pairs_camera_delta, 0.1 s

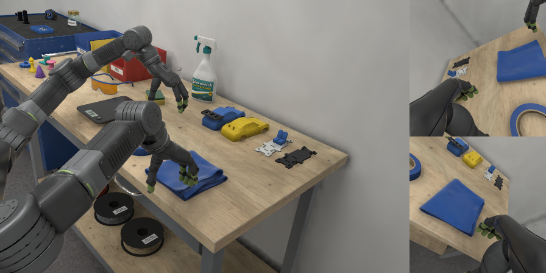R -89 112 867, -14 89 43, 76 -18 63, 80, tips 15 -1 124, 21 94 126, 4 94 125, -13 95 121, -28 96 107. L -124 -99 1139, -8 88 48, -95 -21 23, 90, tips 15 6 125, 21 -99 125, 4 -99 126, -13 -99 122, -28 -100 105. Camera 595, 8 -88 -47

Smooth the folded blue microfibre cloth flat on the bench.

R: position x=-8 y=-3 z=+16 rotation rx=-1.0 ry=-0.4 rz=+0.5 grip=-1 thumb thumb_x=+0 thumb_y=+0 thumb_z=+0 index index_x=+0 index_y=+0 index_z=+0 middle middle_x=+0 middle_y=+0 middle_z=+0 ring ring_x=+0 ring_y=+0 ring_z=+0 little little_x=+0 little_y=+0 little_z=+0 | L: position x=-10 y=-22 z=+34 rotation rx=+0.7 ry=-3.6 rz=-1.6 thumb thumb_x=+0 thumb_y=-1 thumb_z=+0 index index_x=+0 index_y=+0 index_z=+0 middle middle_x=+0 middle_y=+0 middle_z=+0 ring ring_x=+0 ring_y=+0 ring_z=+0 little little_x=+0 little_y=+0 little_z=+0
